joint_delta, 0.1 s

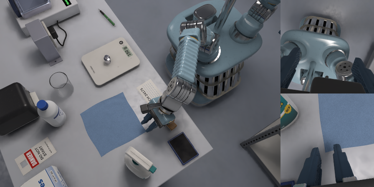R joints 66 14 29 52 -44 80 -135, 323 -745 55, -1 -51 -86, -100 2 0, 24. L joints -75 25 -28 58 -2 114 47, 309 -52 154, 0 0 -100, 0 -100 0, 94. Torso joints 239. Camera 503 -891 895, -33 21 -92, 53 85 0

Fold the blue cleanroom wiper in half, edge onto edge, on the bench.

R499507499491498501497500
